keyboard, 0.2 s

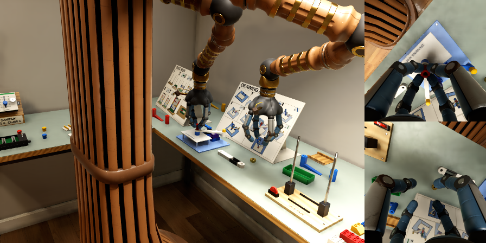R 343 503 1164, 0 100 0, -18 0 98, 60, tips 0 -40 179, 39 0 179, 0 40 179, -40 0 179. L 97 549 1415, 0 100 0, -53 0 85, 17, tips 0 18 179, 18 0 179, 0 -18 178, -18 0 179. Base. Camera 652, 1 36 93, 100 -4 0

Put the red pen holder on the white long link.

L> f5 x15
